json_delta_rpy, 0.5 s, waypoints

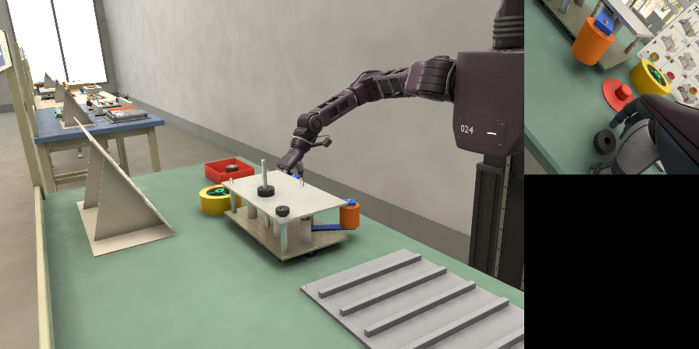R 358 -439 15, 0 0 -100, 98 19 0, 32, tips 12 8 104, 13 70 105, 6 36 63, -8 34 56, -18 32 50. Base. Camera 968 615 445, -42 -86 -30, -89 46 -7

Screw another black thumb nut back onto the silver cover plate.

{"arm": {"position": {"x": 0.0, "y": 0.0, "z": 0.1}, "grip": 0.24, "thumb": {"thumb_x": 0.8, "thumb_y": 9.2, "thumb_z": 0.0}, "index": {"index_x": 0.0, "index_y": -8.7, "index_z": 0.0}, "middle": {"middle_x": 0.0, "middle_y": 0.0, "middle_z": 0.1}, "ring": {"ring_x": -0.1, "ring_y": 0.4, "ring_z": -0.6}, "little": {"little_x": 0.2, "little_y": 0.0, "little_z": 0.0}}}
